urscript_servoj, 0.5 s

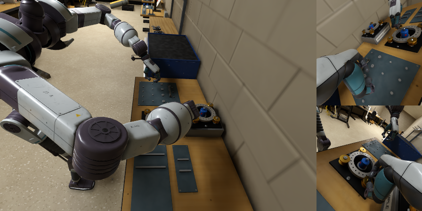R joints 103 39 -102 85 122 -56 -75, 703 -96 851, 0 0 -100, -27 96 0, 6, tips 24 39 133, 26 77 135, 9 54 93. L joints 98 75 -96 124 54 -43 37, 603 293 904, 0 0 -100, -91 42 0, 9, tips 24 -37 133, 27 -79 135, 8 -54 93. Torso joints 481. Base. Camera 548 -707 1554, 9 74 -66, 100 -5 8
servoj([1.8048, 0.6836, -1.7802, 1.4845, 2.1253, -0.9808, -1.3112]) # right
rq_move(243) # right
set_thumb([0.024, 0.039, 0.133]) # right
set_index([0.026, 0.077, 0.135]) # right
set_middle([0.009, 0.054, 0.093]) # right
servoj([1.7115, 1.3172, -1.6704, 2.1560, 0.9391, -0.7577, 0.6408]) # left
rq_move(236) # left
set_thumb([0.024, -0.037, 0.133]) # left
set_index([0.027, -0.079, 0.135]) # left
set_middle([0.008, -0.054, 0.093]) # left
set_torso([0.481])
set_base([0.000, 0.000, 0.0000])

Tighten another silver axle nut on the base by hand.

servoj([1.8201, 0.4167, -1.8011, 1.2187, 2.0669, -1.6322, -2.2006]) # right
rq_move(244) # right
set_index([0.026, 0.076, 0.135]) # right
servoj([1.7113, 1.3177, -1.6705, 2.1569, 0.9385, -0.7573, 0.6415]) # left
